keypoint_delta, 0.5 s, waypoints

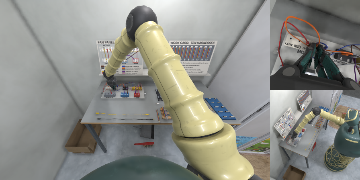R -217 583 745, 0 91 41, 100 0 -1, 8. Base. Head -18 40. Camera 639, 0 64 77, 100 0 0

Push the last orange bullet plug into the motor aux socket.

R500501503488503495516502495 B500500500
